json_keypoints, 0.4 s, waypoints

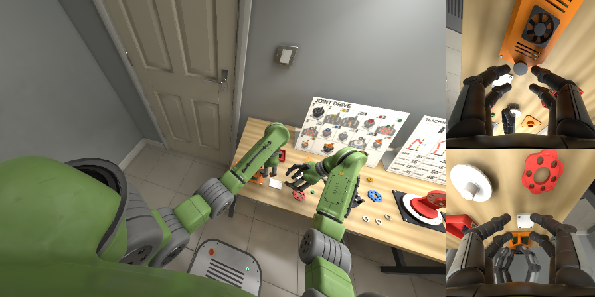R 517 -161 61, -1 46 -89, -100 -3 0, 31, tips 19 -24 147, 18 24 146, -18 23 146, -18 -23 147. L 527 -40 68, 3 -7 -100, 91 42 0, 34, tips 18 24 147, 18 -25 146, -18 -24 146, -18 24 147. Base. Camera 104 25 709, 58 22 -79, 35 -94 0
{"right": {"points": [517.6, -215.7, 167.7, 542.2, -160.2, 61.1, 490.9, -161.6, 60.9], "thumb": [18.6, -23.7, 146.5], "index": [18.4, 23.7, 146.5], "middle": [-18.4, 23.3, 146.2], "ring": [-18.4, -23.4, 146.6]}, "left": {"points": [523.0, -31.6, 187.6, 551.3, -29.0, 68.0, 502.6, -51.2, 68.0], "thumb": [18.0, 24.3, 147.0], "index": [18.4, -25.3, 146.3], "middle": [-18.4, -24.1, 146.5], "ring": [-18.4, 24.0, 146.6]}, "base": [0.0, 0.0, 0.000]}

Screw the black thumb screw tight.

{"right": {"points": [517.5, -215.6, 167.8, 542.1, -160.3, 61.1, 490.8, -161.6, 60.9], "index": [18.4, 23.6, 146.5], "middle": [-18.4, 23.0, 146.2], "ring": [-18.4, -23.1, 146.2]}, "left": {"points": [526.3, -29.4, 187.5, 547.2, -8.9, 68.1, 523.6, -56.6, 67.6], "index": [18.4, -24.9, 146.2], "middle": [-18.4, -23.8, 146.1], "ring": [-18.4, 23.7, 146.2]}, "base": [-0.1, 0.0, 0.000]}
